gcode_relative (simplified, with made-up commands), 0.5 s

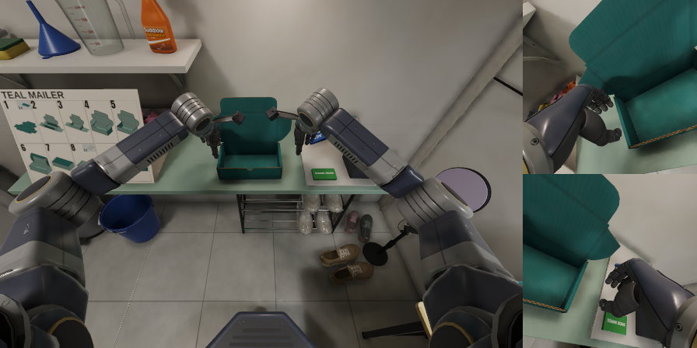R 626 -123 109, 0 0 -100, 99 -14 0, 32, tips 15 23 125, 21 70 125, 4 70 125, -13 70 122, -27 72 109. L 630 151 96, 0 0 -100, -99 -12 0, 46, tips 15 -16 125, 21 -77 125, 4 -77 125, -12 -78 122, -27 -79 109. Base. Head 0 49. Camera 113 0 560, 66 0 -75, 0 -100 0

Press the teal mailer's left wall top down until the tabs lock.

T1 G91 G1 X0.0 Y0.0 Z0.0 A0.0 B0.0 C0.0 S31.2
T2 G91 G1 X-2.0 Y0.2 Z0.3 A0.0 B0.0 C0.0 S45.5
